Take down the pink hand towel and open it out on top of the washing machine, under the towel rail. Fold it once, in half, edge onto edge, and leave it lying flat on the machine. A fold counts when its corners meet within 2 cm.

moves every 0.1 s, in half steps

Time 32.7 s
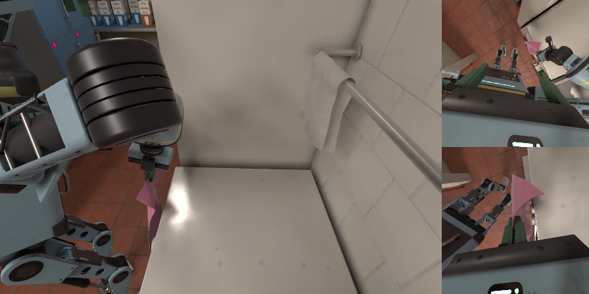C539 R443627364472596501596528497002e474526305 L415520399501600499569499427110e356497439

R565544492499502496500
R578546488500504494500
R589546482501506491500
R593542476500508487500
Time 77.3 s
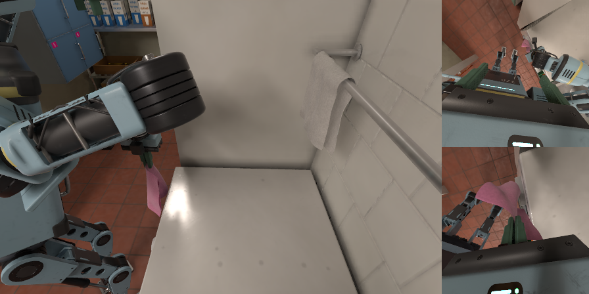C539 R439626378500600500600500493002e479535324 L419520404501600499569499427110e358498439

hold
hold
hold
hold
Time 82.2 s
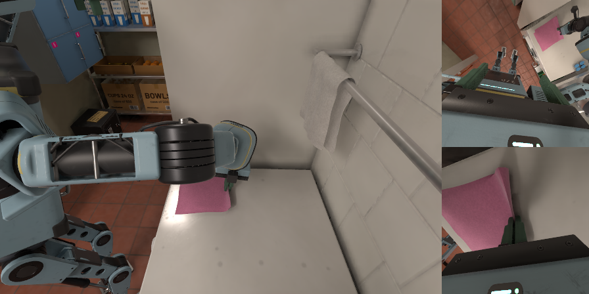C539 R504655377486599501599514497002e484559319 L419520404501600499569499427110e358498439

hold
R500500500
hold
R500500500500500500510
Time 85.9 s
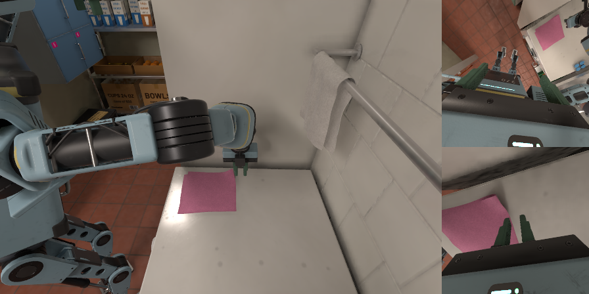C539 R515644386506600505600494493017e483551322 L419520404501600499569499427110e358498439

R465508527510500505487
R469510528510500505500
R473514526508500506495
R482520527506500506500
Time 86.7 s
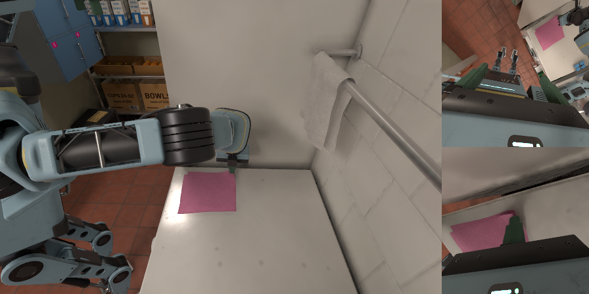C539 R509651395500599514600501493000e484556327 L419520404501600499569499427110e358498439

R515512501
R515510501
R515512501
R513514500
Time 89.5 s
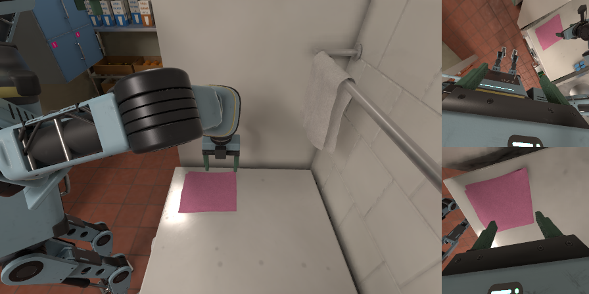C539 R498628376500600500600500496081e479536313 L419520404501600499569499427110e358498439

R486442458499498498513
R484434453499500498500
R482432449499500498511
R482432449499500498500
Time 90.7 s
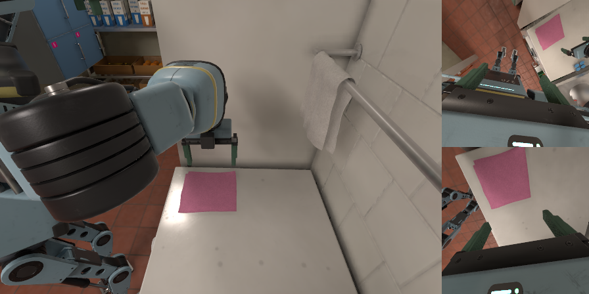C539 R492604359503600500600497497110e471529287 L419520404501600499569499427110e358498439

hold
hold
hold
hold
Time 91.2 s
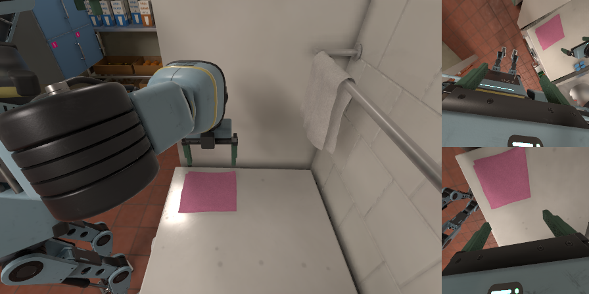C539 R492604359503600500600497497110e471529287 L419520404501600499569499427110e358498439

done
